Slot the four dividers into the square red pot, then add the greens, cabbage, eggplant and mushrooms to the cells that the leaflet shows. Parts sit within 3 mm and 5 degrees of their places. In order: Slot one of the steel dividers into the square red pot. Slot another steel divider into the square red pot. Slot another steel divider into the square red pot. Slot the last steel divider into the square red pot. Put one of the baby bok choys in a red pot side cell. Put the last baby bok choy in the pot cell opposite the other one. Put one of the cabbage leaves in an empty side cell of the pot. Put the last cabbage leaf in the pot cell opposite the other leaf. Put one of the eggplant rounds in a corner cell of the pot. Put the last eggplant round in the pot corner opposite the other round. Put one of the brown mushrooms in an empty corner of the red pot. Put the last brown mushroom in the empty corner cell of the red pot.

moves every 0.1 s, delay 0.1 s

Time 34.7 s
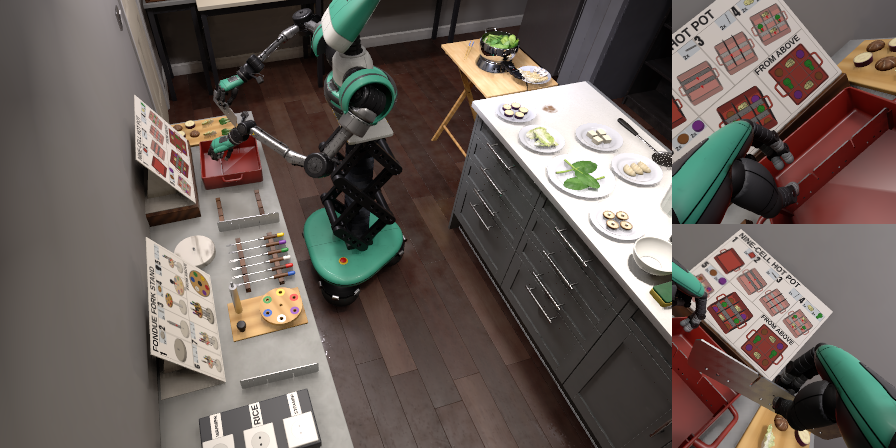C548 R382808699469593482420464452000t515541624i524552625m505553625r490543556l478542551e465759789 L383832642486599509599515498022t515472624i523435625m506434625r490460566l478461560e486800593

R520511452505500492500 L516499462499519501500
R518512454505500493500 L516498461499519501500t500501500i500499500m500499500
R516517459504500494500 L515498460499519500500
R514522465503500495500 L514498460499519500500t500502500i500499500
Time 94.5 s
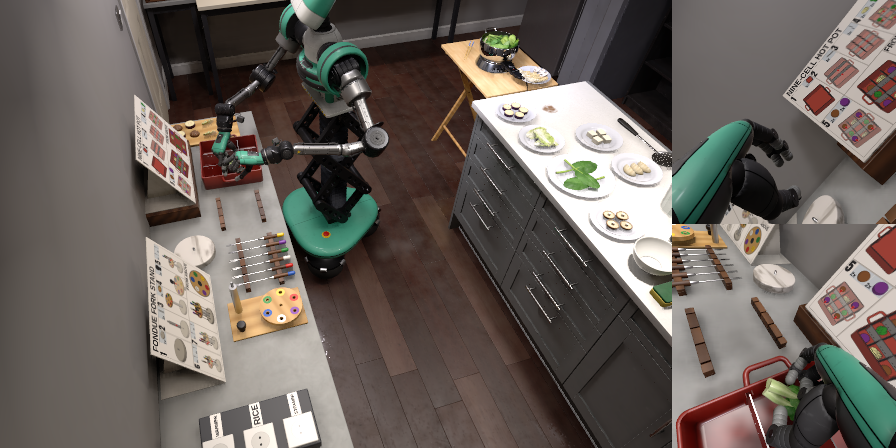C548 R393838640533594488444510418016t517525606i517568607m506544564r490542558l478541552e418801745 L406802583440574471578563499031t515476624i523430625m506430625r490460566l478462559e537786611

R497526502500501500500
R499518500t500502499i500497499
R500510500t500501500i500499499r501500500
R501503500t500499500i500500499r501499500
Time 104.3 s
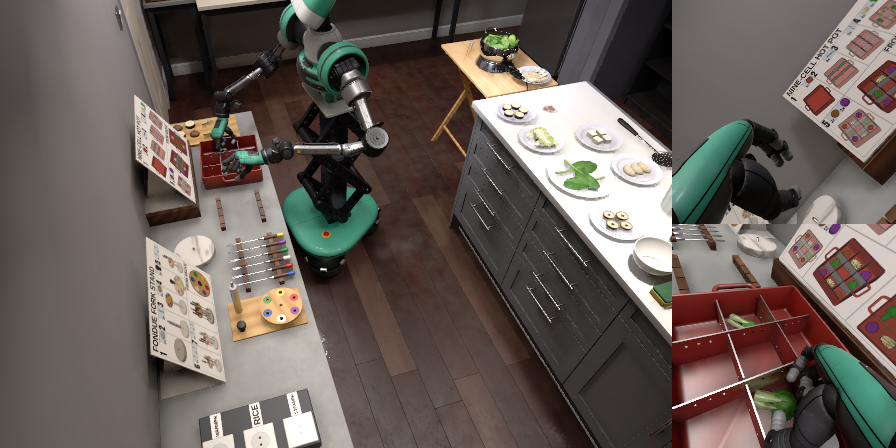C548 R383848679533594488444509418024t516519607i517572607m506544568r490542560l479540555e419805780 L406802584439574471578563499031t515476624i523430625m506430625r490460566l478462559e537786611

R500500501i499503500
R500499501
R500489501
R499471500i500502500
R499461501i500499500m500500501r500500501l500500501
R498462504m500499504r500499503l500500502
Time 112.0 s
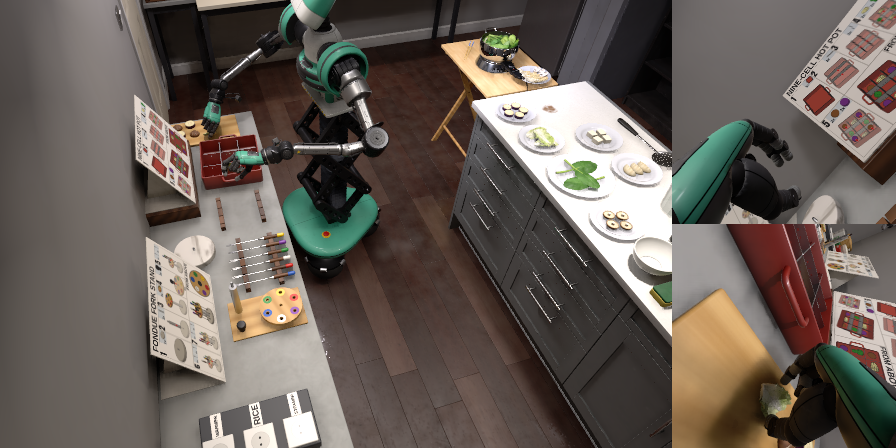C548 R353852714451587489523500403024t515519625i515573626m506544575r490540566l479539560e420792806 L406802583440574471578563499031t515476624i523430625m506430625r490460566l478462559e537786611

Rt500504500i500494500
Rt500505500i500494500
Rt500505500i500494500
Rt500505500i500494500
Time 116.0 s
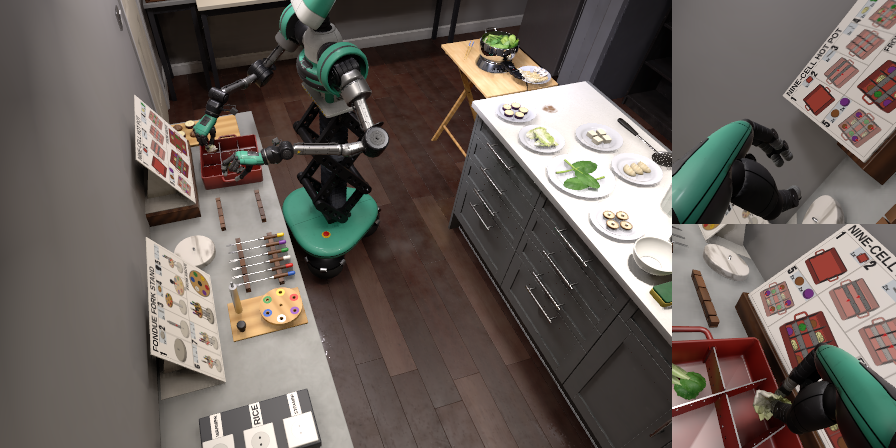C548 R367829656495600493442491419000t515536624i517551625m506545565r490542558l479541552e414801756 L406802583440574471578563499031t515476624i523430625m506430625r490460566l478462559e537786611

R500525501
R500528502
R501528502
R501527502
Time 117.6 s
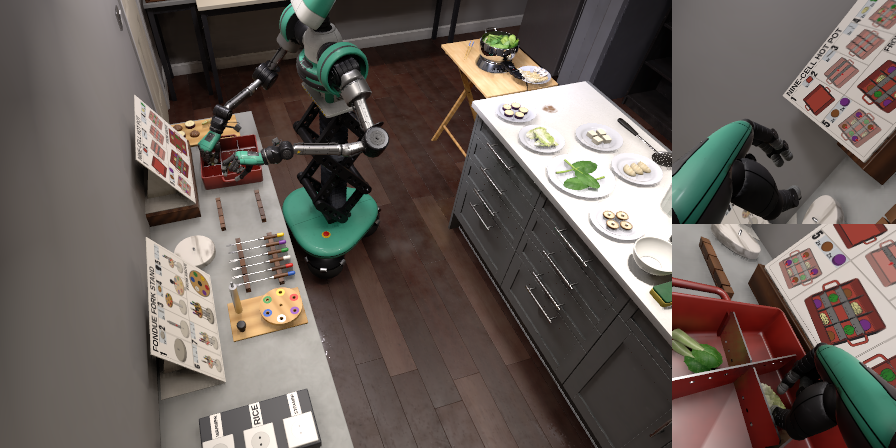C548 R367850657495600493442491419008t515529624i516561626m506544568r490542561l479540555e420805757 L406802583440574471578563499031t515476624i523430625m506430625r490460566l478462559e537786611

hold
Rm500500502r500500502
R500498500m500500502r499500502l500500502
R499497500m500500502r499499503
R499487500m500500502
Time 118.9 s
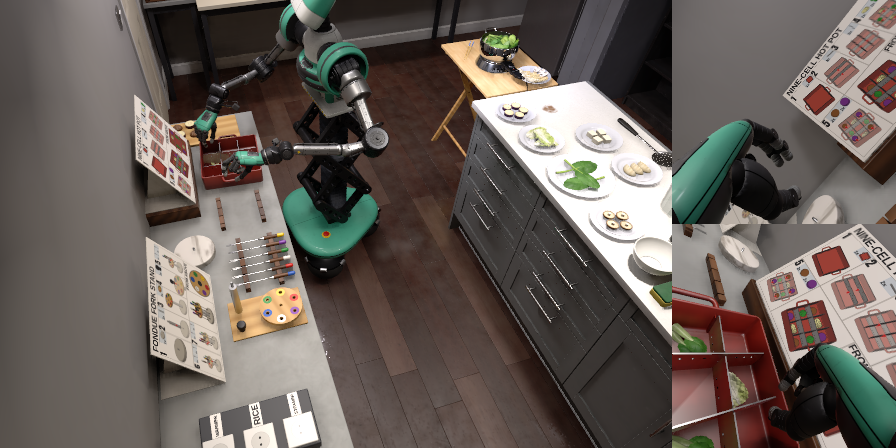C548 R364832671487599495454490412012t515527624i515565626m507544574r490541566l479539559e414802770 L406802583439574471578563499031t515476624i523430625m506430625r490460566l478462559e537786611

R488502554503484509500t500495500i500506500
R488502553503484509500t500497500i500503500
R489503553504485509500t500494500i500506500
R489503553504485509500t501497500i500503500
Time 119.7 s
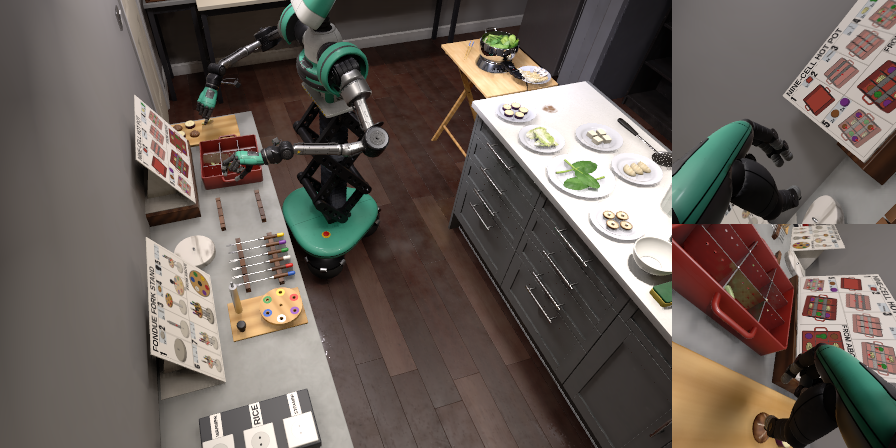C548 R354834717462592492503493400029t515516624i515578626m507544574r490541566l479539559e419785811 L406802584439574471578563499031t515476624i523430625m506430625r490460566l478462559e537786611

R490514546504484510500
R492512534503488508500t500499500
R496505516501494503500
hold
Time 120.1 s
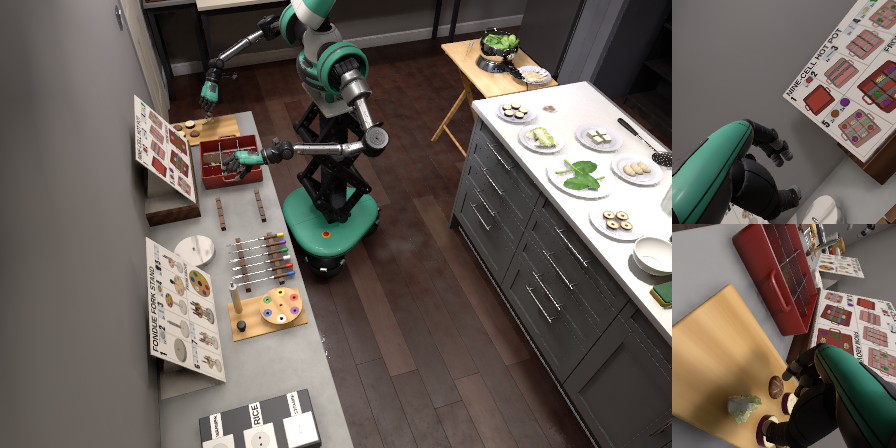C548 R350838735452587487524499403035t515512624i515581626m507544574r490541566l479539559e423778820 L406802584439574471578563499031t515476624i523430625m506430625r490460566l478462559e537786611

R500500500501500500500
hold
hold
R498510499
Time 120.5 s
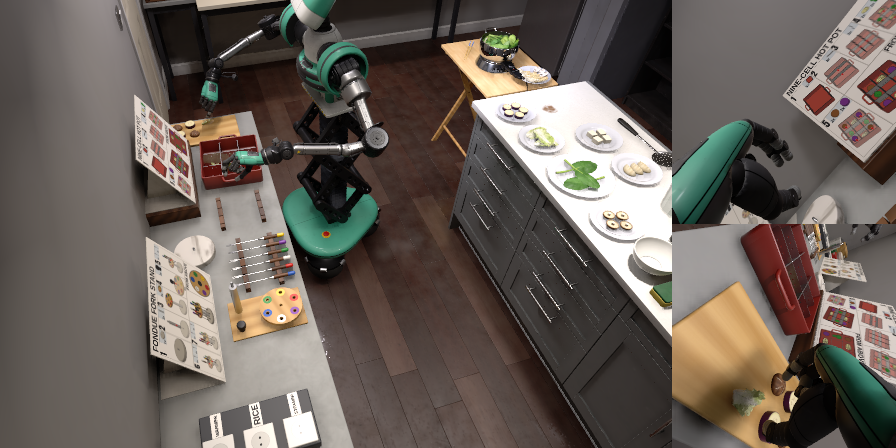C548 R349839736452587487526500403035t515512624i515581626m507544574r490541566l479539559e423777821 L406802583440574471578563499031t515476624i523430625m506430625r490460566l478462559e537786611

R496521498500499500500
R496524498
R498521499500499500500
R499518500e499506495
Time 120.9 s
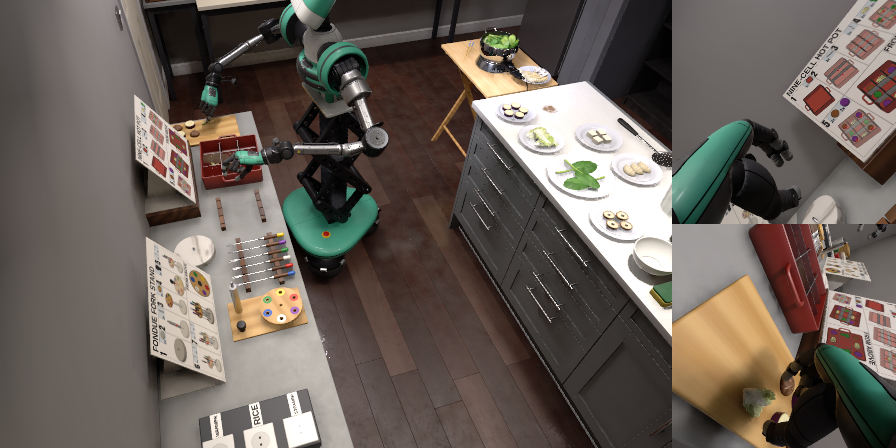C548 R348846736452587487527500404035t515512624i515581626m507544574r490541566l479539559e423782817 L406802584440574471578563499031t515476624i523430625m506430625r490460566l478462559e537786611

R500515500
R500508501
hold
R500500500
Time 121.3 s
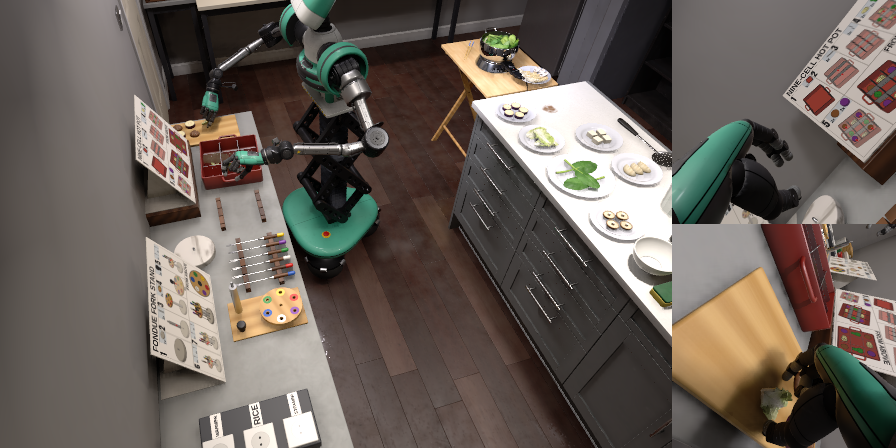C548 R348852736452587487527500404035t515512624i515581626m507544574r490541566l479539559e422785816 L406802584440574471578563499031t515476624i523430625m506430625r490460566l478462559e537786611

Rt500503500i500497500
Rt500505500i500495500
Rt500505500
Rt500504500i500495500
Rt500504500i500494500
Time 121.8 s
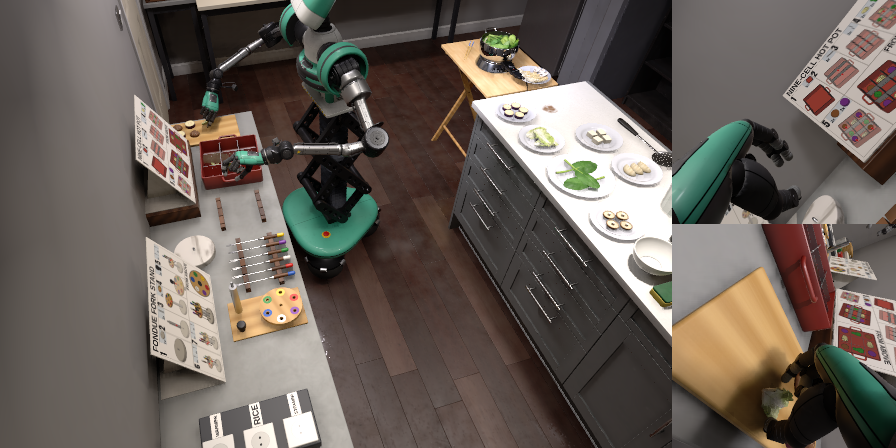C548 R348852736452587487527500404029t515516624i515577626m507544574r490541566l479539559e423785816 L406802583440574471578563499031t515476624i523430625m506430625r490460566l478462559e537786611

Rt500504500i500494500
Rt500504500i500494500
Rt500504500i500494500
Rt500504500i500494500
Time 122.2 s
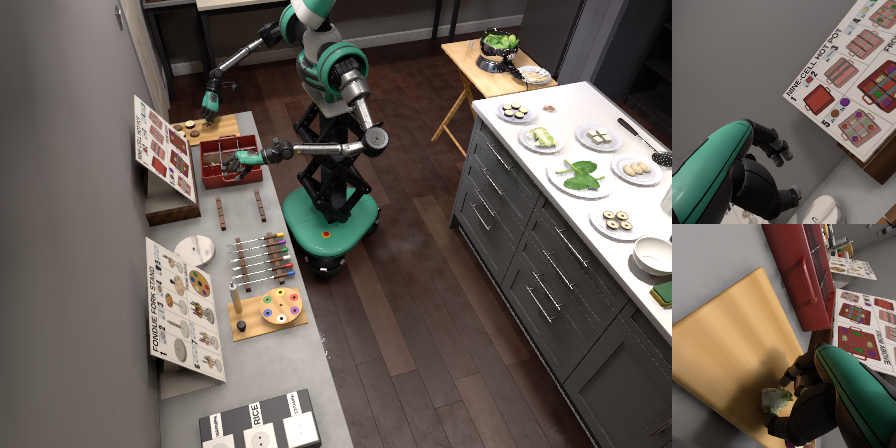C548 R348852736452587487527500404022t515520624i515571626m507544574r490541566l479539559e423785816 L406802583440574471578563499031t515476624i523430625m506430625r490460566l478462559e537786611

Rt500504500i500494500
Rt499505500i500494500
Rt499505500i500493500
Rt500505500i501493500
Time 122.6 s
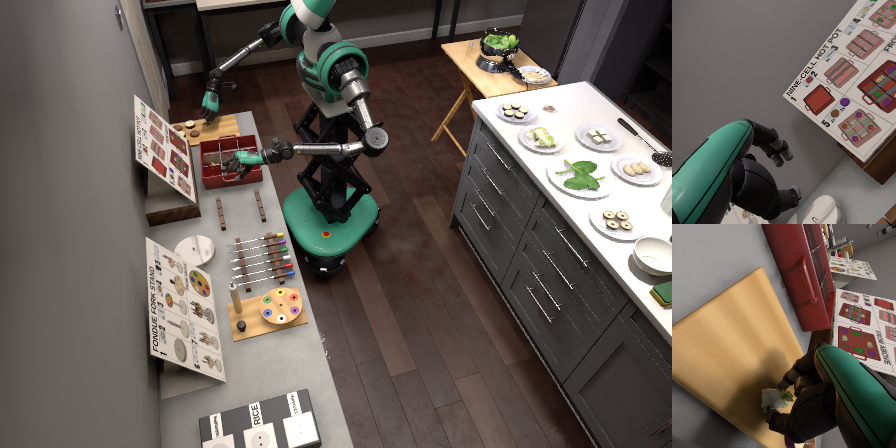C548 R348852736452587487527500404013t515525625i515563626m507544574r490541566l479539559e423785816 L406802583440574471578563499031t515476624i523430625m506430625r490460566l478462559e537786611

Rt500505500i501493500
Rt500505500i501493500
Rt500505500i501493499
Rt500505500i500496499
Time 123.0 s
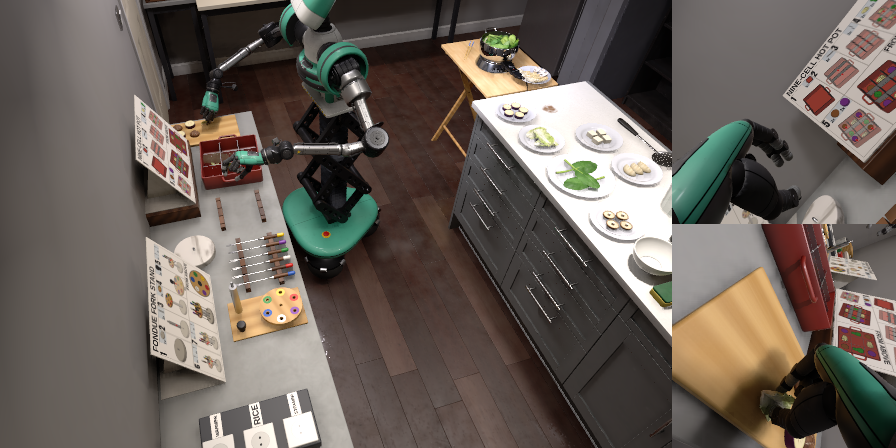C548 R348852736452587487527500404004t515531625i516556626m507544574r490541566l479539559e422785816 L406802583440574471578563499031t515476624i523430625m506430625r490460566l478462559e537786611

R500498500t501506500i500499500
R500495500t501507500
R500490500t500507500
R500484500t500503499i501495498
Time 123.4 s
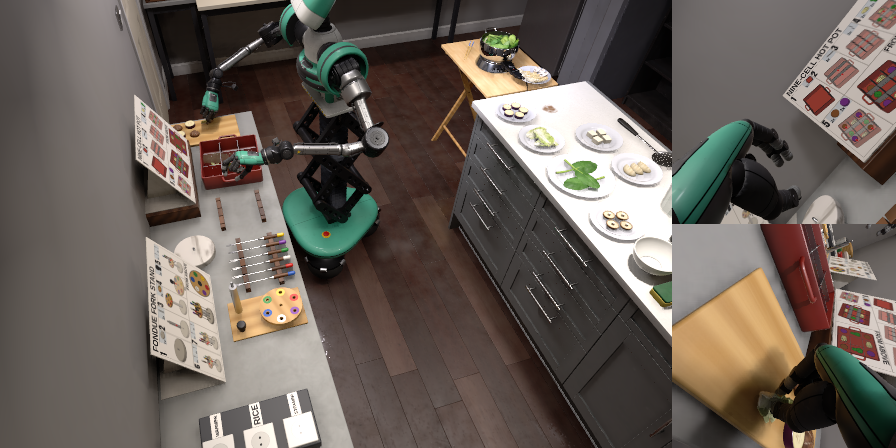C548 R348851736452587487527500404000t515536625i516554626m507544574r490541566l479539559e422784816 L406802584440574471578563499031t515476624i523430625m506430625r490460566l478462559e537786611

R502471496500503499500t501505498i502489497m500500499r500500499l500500499
R506459491500505497500t501509496i502486495m500500497r500500497l501500497
R510458486499506496500t501513495i502486495
R515464481499507495500m500500497r500500497l501501497
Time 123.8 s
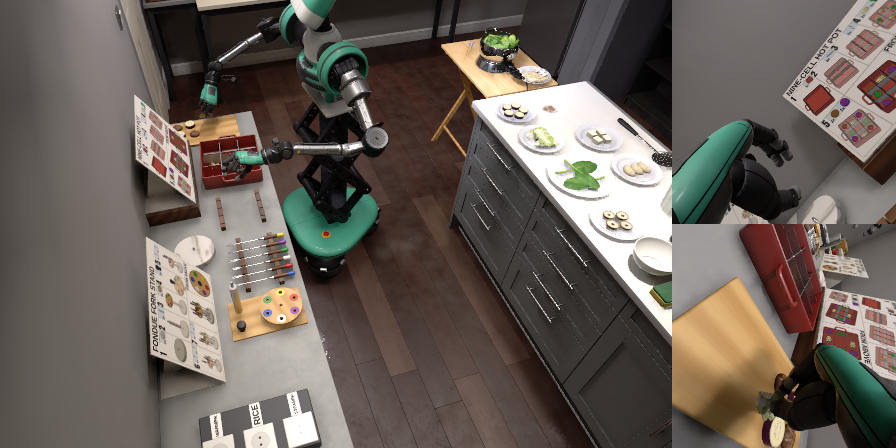C548 R349839734453588489523500403000t515537625i517552626m507544573r490541565l479539558e422778819 L406802584440574471578563499031t515476624i523430625m506430625r490460566l478462559e537786611

R521476474499510493500m500500497r500500497l501500498
R526487467498513492500m500500497l500500498
R531495461498514491500m500500497r500500497l500500498
R534498457498515491500
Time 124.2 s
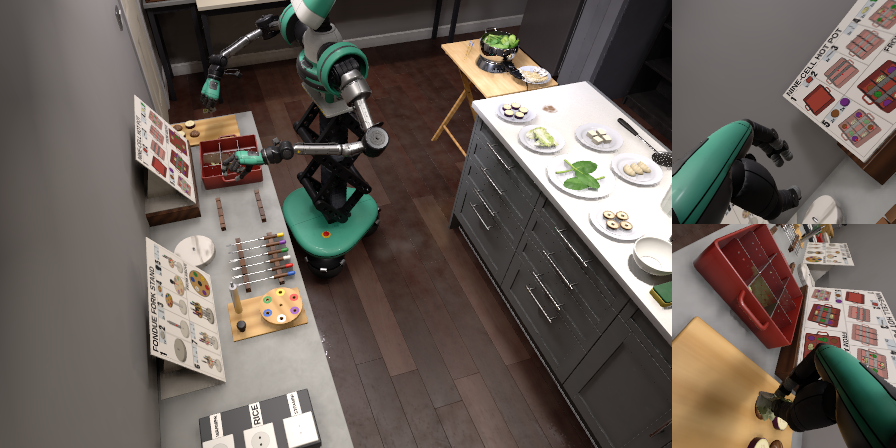C548 R358829723460592493509496400000t515537624i517551626m507544569r490540561l479539555e420777818 L406802584440574471578563499031t515476624i523430625m506430625r490460566l478462559e537786611

R535500456498515491500t502513496m500500497r500501497l500501498
R534500457499515491500
R534500457499515491500
R535500457498515491500m500501498r500501498l500501498
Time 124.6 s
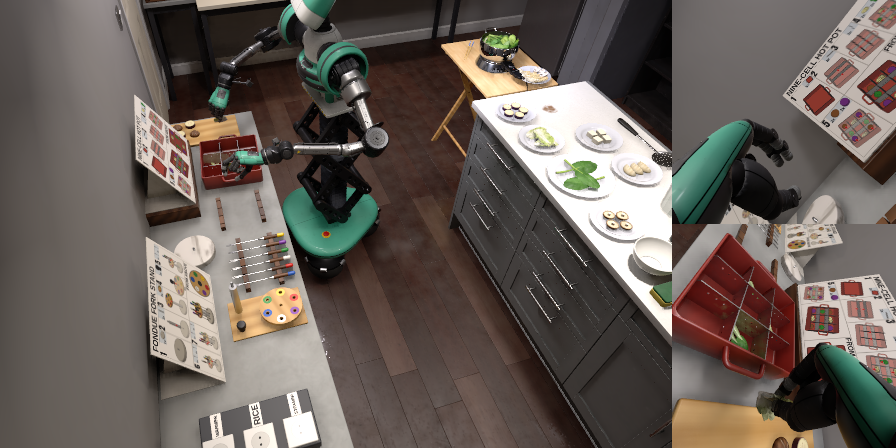C548 R373829704472596499486495401000t515538624i517551626m507544565r490541558l478540553e418789807 L406802583440574471578563499031t515476624i523430625m506430625r490460566l478462559e537786611

R535500457498515491500
R535499457498514492500
R535500457499514492500
R535501457499515491500m500500499r500501499
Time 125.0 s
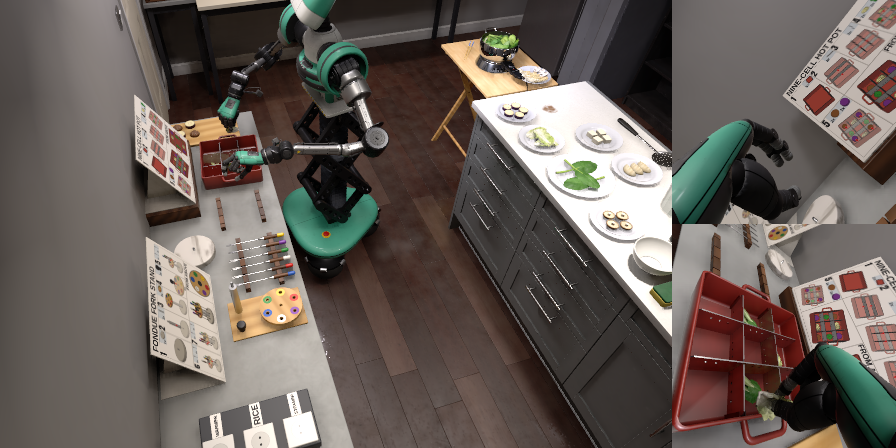C548 R388829685485599501464495407000t515538624i517551626m507545564r490542556l478541551e419802788 L406802583440574471578563499031t515476624i523430625m506430625r490460566l478462559e537786611

R535500458498515491500
R533499461498513492500
R520499476499508495500
hold
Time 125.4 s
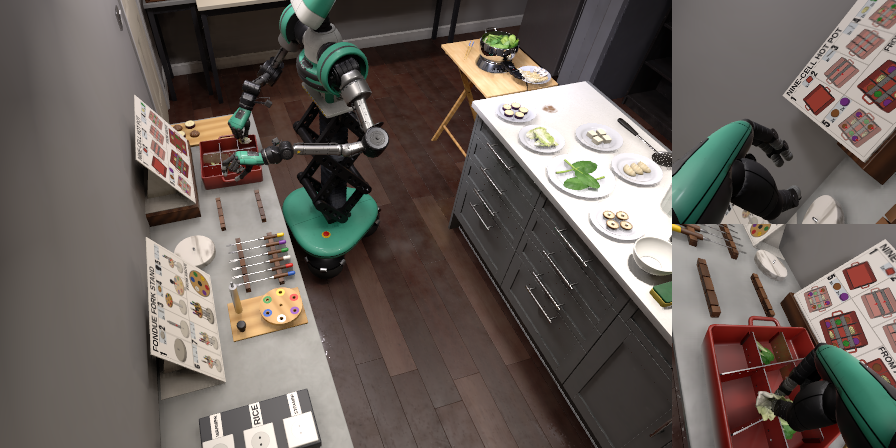C548 R404829667499600500444500417000t515538624i517551626m507545563r490543556l478541551e424809767 L406802583440574471578563499031t515476624i523430625m506430625r490460566l478462559e537786611

R500500501
hold
hold
hold
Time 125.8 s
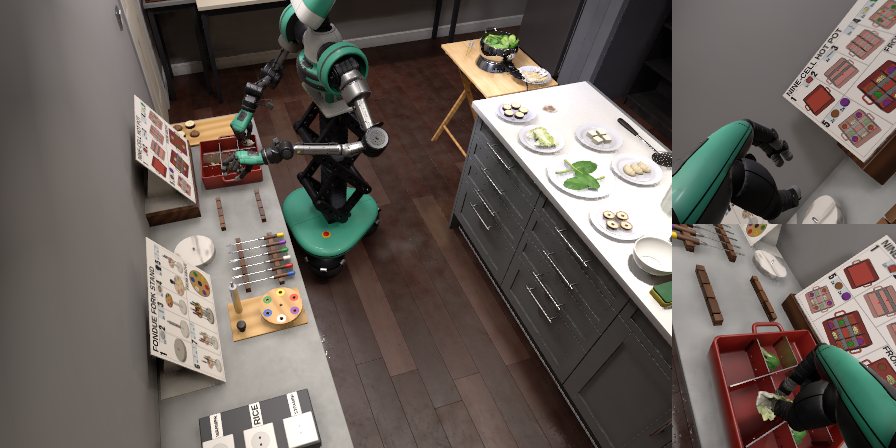C548 R405829665500600500442500419000t515538624i517551626m507545563r490543556l478541551e425810765 L406802584440574471578563499031t515476624i523430625m506430625r490460566l478462559e537786611

R500512499
R500524499
R499529500500500501500
R499529500
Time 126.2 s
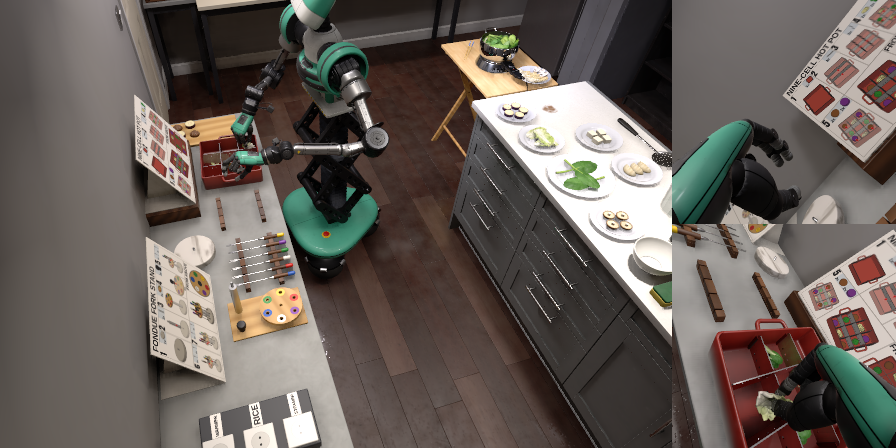C548 R405834665500600500442500419000t515538624i517551626m507545563r490543556l478541551e426811766 L406802583440574471578563499031t515476624i523430625m506430625r490460566l478462559e537786611

R500528500
R500526499
R500522500
R500516500t502509497i502491497
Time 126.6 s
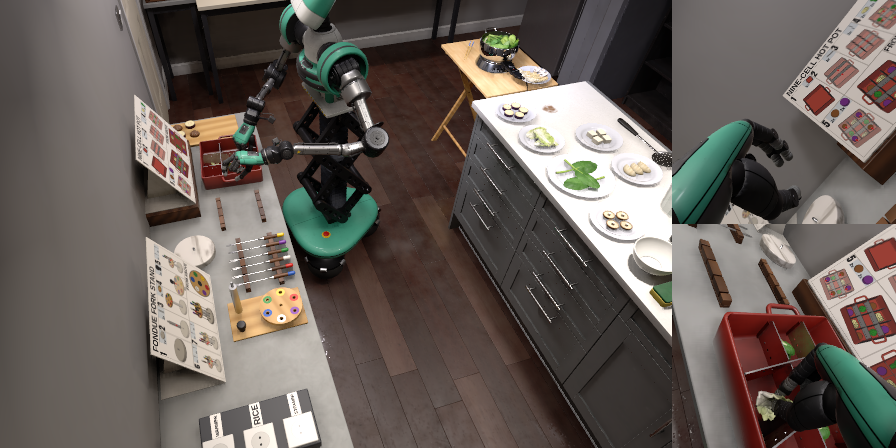C548 R405846665500600500442500419000t515538624i517551626m507545563r490543556l478541551e429812768 L406802583440574471578563499031t515476624i523430625m506430625r490460566l478462559e537786611

R501509501t501503499i501497499
R501503500t500499500i500501500
Rt500499500i499501500
Rt500498500i499502500
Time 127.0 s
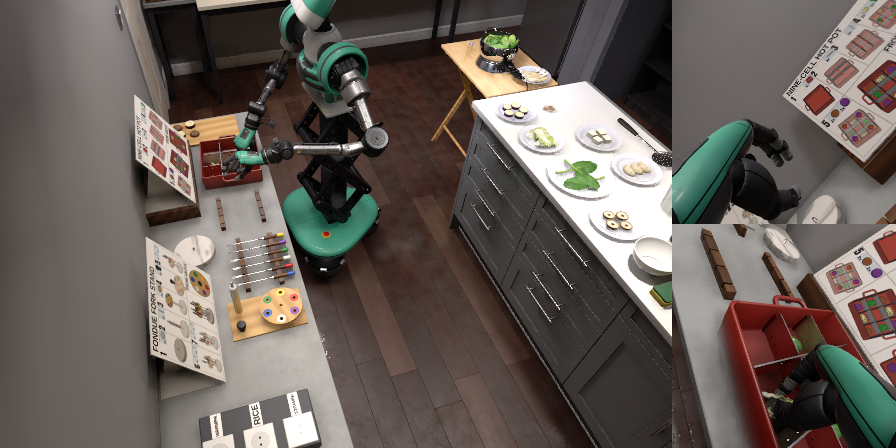C548 R405851665500600500442500419000t515537625i517553626m507545563r490543556l478541551e430813769 L406802583440574471578563499031t515476624i523430625m506430625r490460566l478462559e537786611

Rt500498500i500502500
Rt500494500i499507500m500500502r500499502l500499501
Rt500494500i499509500r500497503
Rt500497500m500499507r500498506l500499504
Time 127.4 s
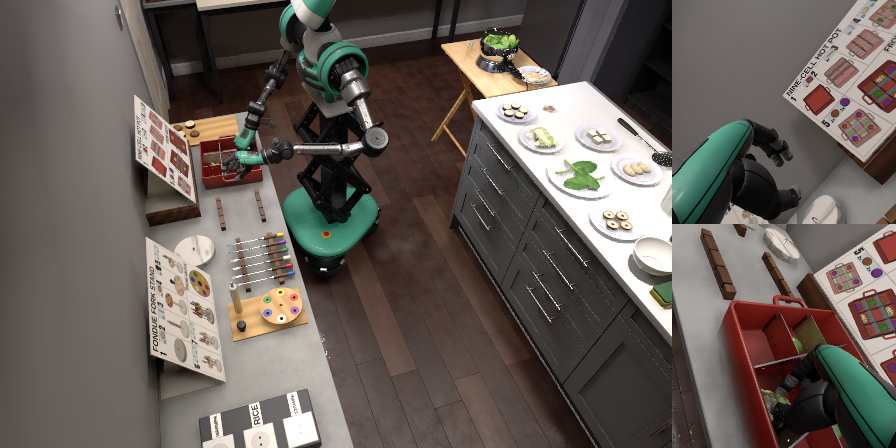C548 R405851665500600500442500419001t515534625i516555626m507545563r490542556l478541551e430813769 L406802583440574471578563499031t515476624i523430625m506430625r490460566l478462559e537786611

Rm500499504r500499504
Rm500499507r500500503l501499506
Rm500500505r500501504
Rm499500505r500500504l501499504
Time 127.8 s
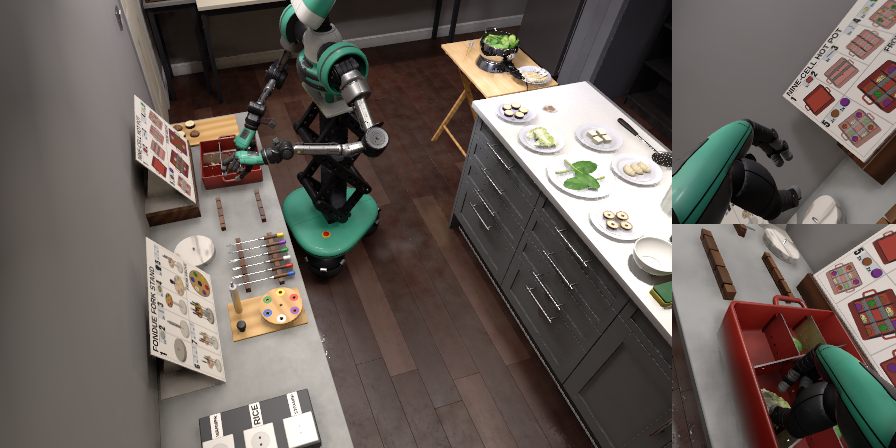C548 R405851665500600500442500419007t515531625i515563626m507543569r490540561l478540555e430813769 L406802583440574471578563499031t515476624i523430625m506430625r490460566l478462559e537786611

hold
Rm499501503r500500502
R498498500m500501503
R499494500
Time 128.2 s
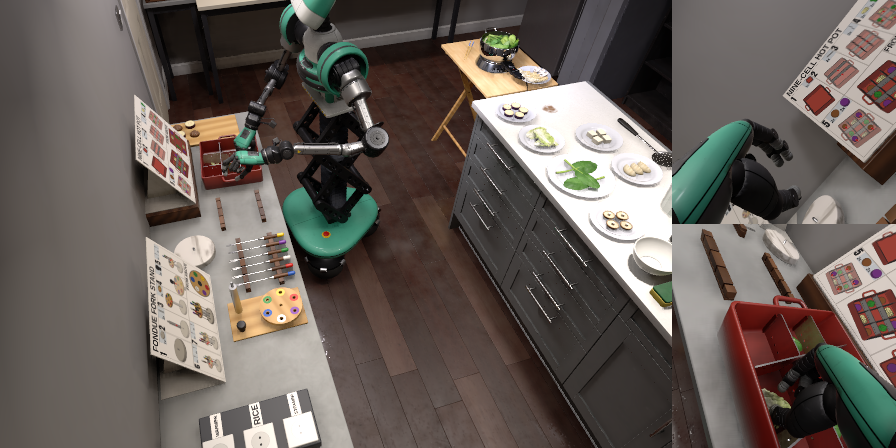C548 R405851665499600500442500418007t515531625i515563626m506543573r490540566l479539559e430813769 L406802584440574471578563499031t515476624i523430625m506430625r490460566l478462559e537786611

R499480500m500502503
R499466500m500501500
R498460502m500500499
R494464505501500500500t501498500i500501500
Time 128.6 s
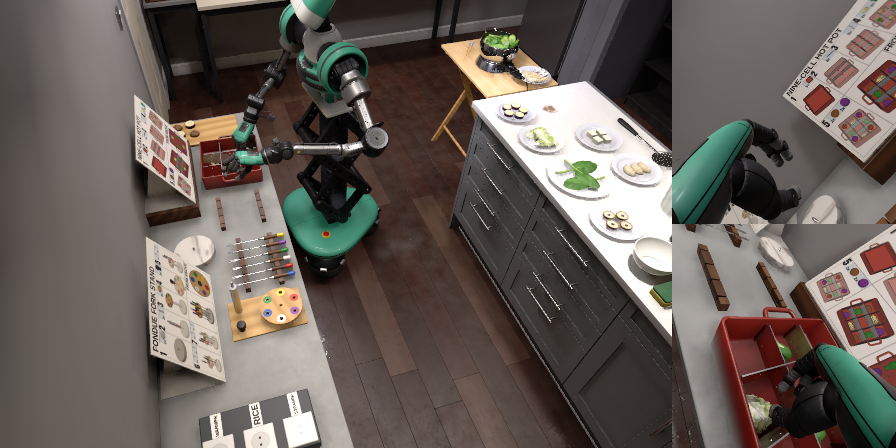C548 R405840665499600500442499419008t515531625i515563626m506544576r490540566l479539559e429812768 L406802583440574471578563499031t515476624i523430625m506430625r490460566l478462559e537786611

R484477514503498503500i500502500
R472490524504497507500t500499500e484489518
R465498531505497509500t500496500i500505500
R463500533505497509500t500499500i500502500
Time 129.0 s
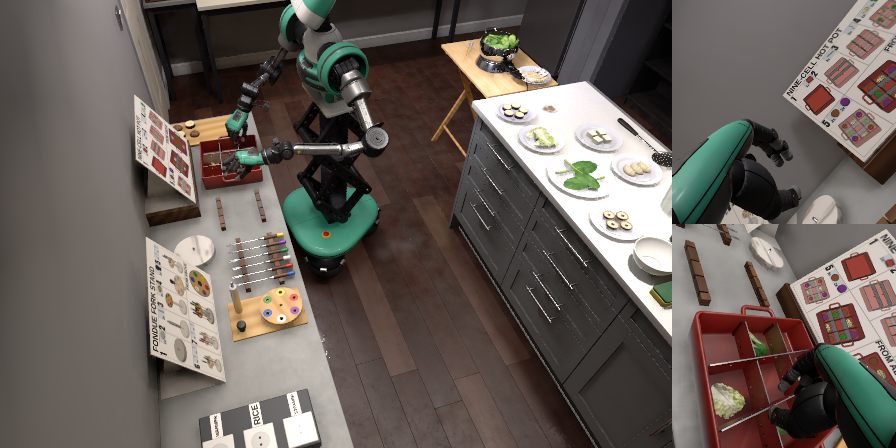C548 R396832673492600504444499417010t515529625i516564626m506544575r490540566l479539559e423809771 L406802583439574471578563499031t515476624i523430625m506430625r490460566l478462559e537786611

R463501533505497509500t500494500i500506500
R463501533505496509500t500499500i499501500
R463501533504496509500t500494500i499506500
R463501532504497509500t500499500i499501500
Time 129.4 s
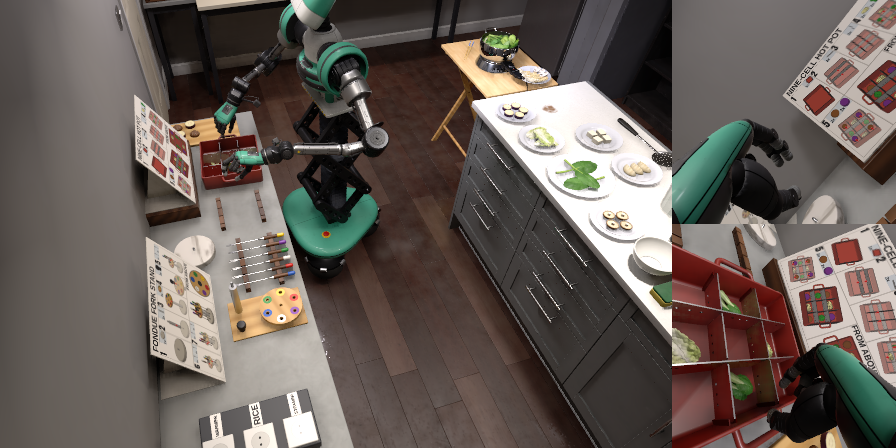C548 R379832687478597511449498414016t515525625i515569626m506544575r490540566l479539559e419803783 L406802583439574471578563499031t515476624i523430625m506430625r490460566l478462559e537786611

R463502533505497509500t500494500i500506500
R463502533505497509500t500499500i500500499
R463502533505497509500t500494500i500506500
R462502533505497509500t500499500i500501500
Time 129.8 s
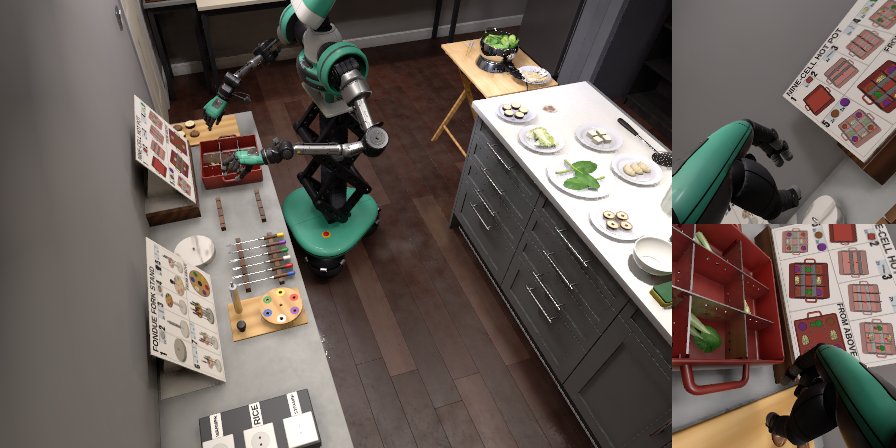C548 R362833702465592516453498412022t515521625i515572625m506544575r490540566l479539559e417797794 L406802583439574471578563499031t515476624i523430625m506430625r490460566l478462559e537786611

R462502533505497509500t500494500i500506500
R462503534504497509500t500499500i500501500
R462506533505496509500t500494500i500506500
R464509532505496510500t500492500i500508500
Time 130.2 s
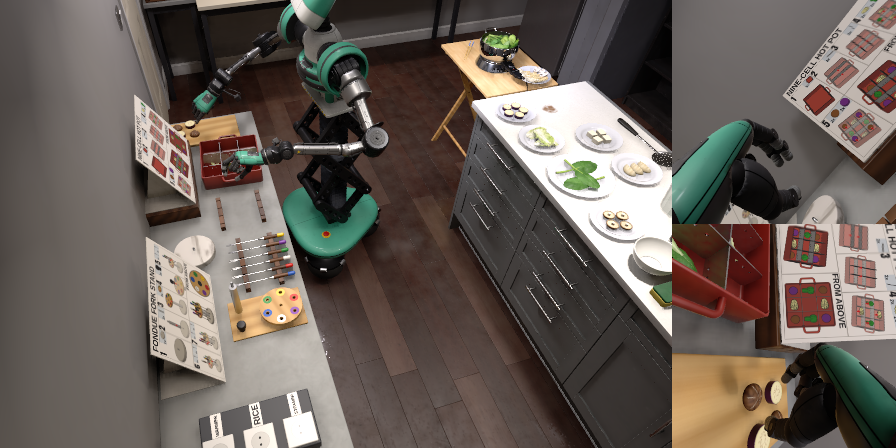C548 R345834717452585520458498409028t515517625i515577626m506544575r490540566l479539559e417791803 L406802583440574471578563499031t515476624i523430625m506430625r490460566l478462559e537786611

R465515531506496511500
R469518528506496512500
R481512517504497508500
R494505506
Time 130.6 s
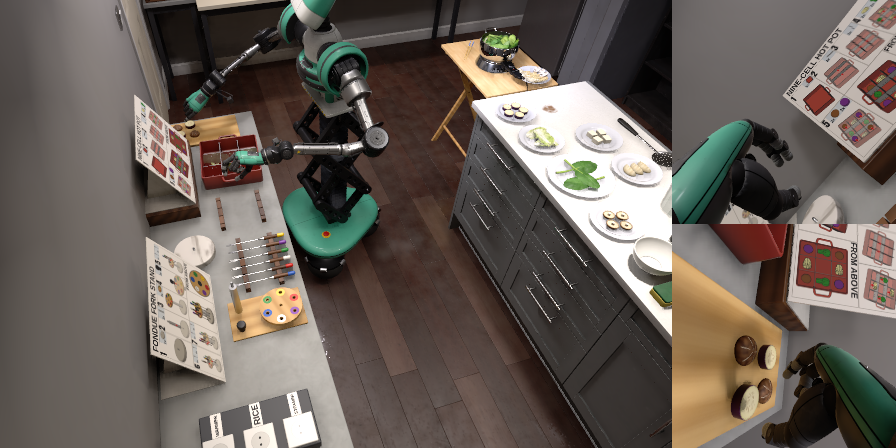C548 R331840730438575524464500407040t515509625i515585626m506544575r490540566l479539559e417788807 L406802584440574471578563499031t515476624i523430625m506430625r490460566l478462559e537786611

hold
hold
hold
hold
R497509502
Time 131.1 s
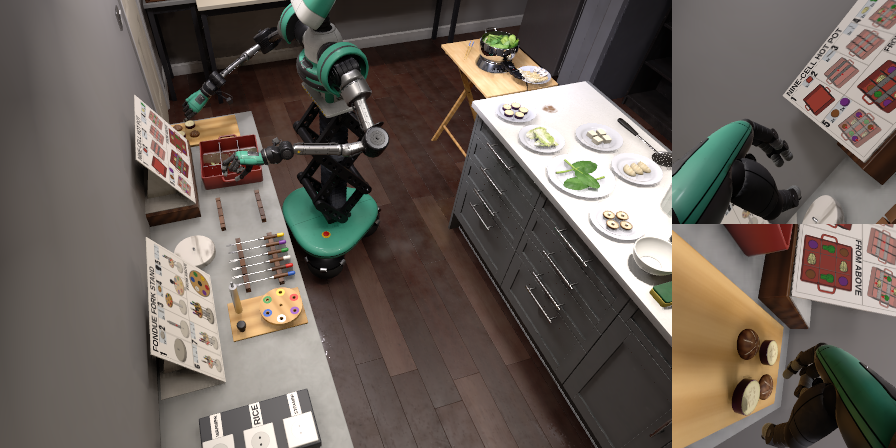C548 R330841730437574524464500407040t515509625i515585626m506544575r490540566l479539559e418788808 L406802583440574471578563499031t515476624i523430625m506430625r490460566l478462559e537786611

R494519504499501499500
R494522504
R496519502
R498517501
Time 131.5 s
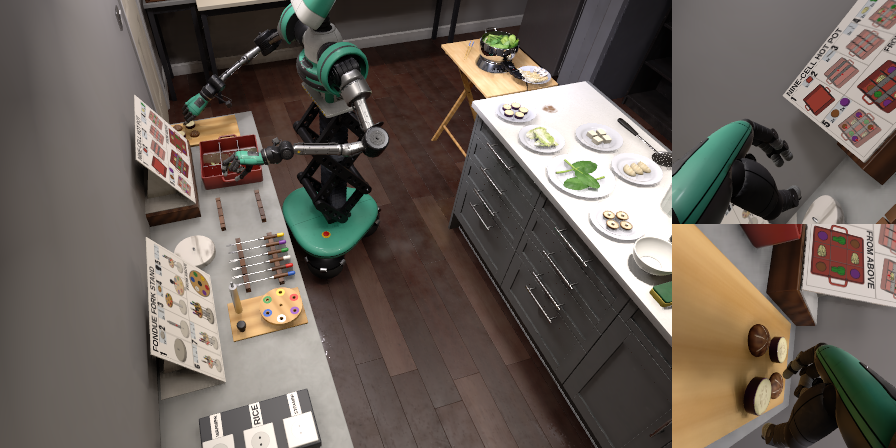C548 R328847732438575524463500407040t515509625i515585626m506544575r490540566l479539559e418790806 L406802583440574471578563499031t515476624i523430625m506430625r490460566l478462559e537786611

R500515500
R501509500
hold
hold
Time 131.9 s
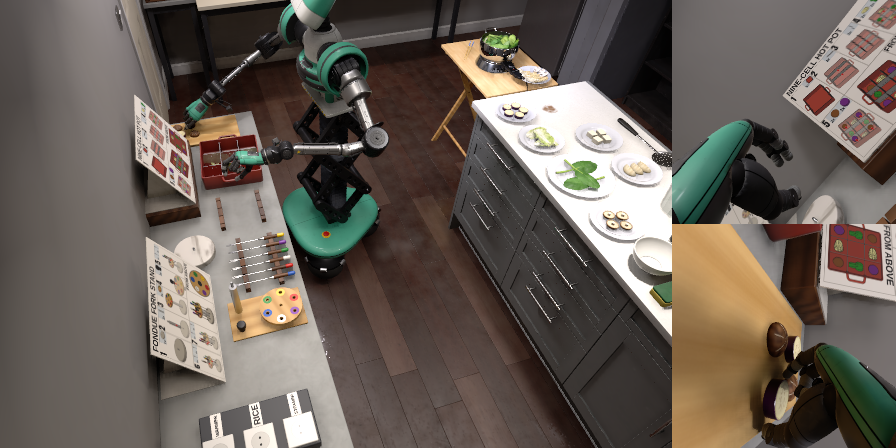C548 R328853732438575524463500407040t515509625i515585626m506544575r490540566l479539559e419793804 L406802583440574471578563499031t515476624i523430625m506430625r490460566l478462559e537786611

Rt500502500i500498500
Rt500505500i500496500
Ri500496500
Rt500504500i500495500
Ri500495500
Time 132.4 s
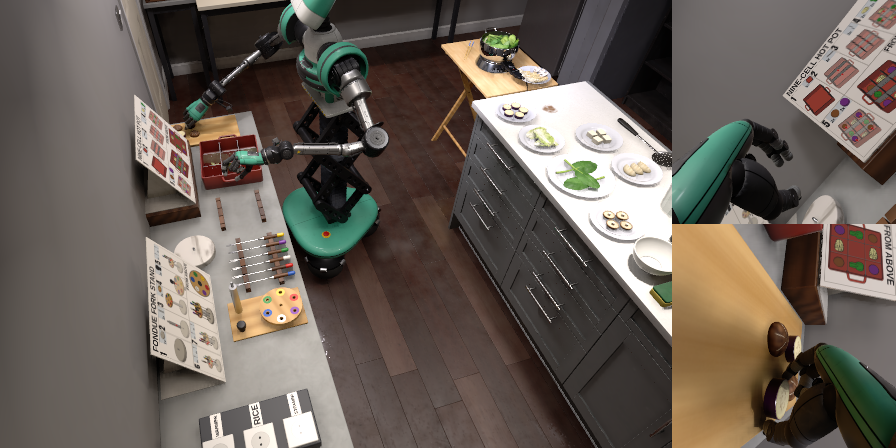C548 R328853732438575524463500407034t515513625i515581626m506544575r490540566l479539559e419793804 L406802583440574471578563499031t515476624i523430625m506430625r490460566l478462559e537786611

Rt500503500i500495500
Rt501503500i500495500
Rt501504500i500495500
Rt500500499i500499500
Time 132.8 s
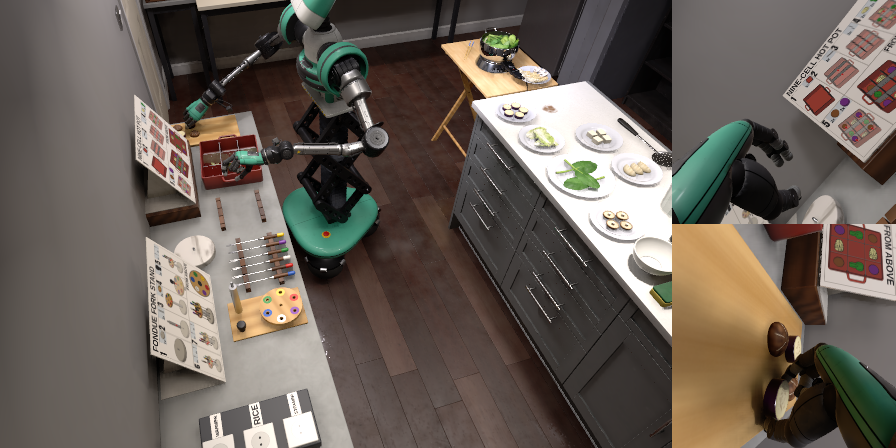C548 R328853732438575524463500407029t515516625i515576626m506544575r490540566l479539559e419793804 L406802583440574471578563499031t515476624i523430625m506430625r490460566l478462559e537786611

Rt500505499i500495499m500500498r500500499l500500499
Rt500507499i500493499m500500497r500500497l500500497
R500498500m500500497l501500497
R500495500t500508499i501492499m500500497r500500497
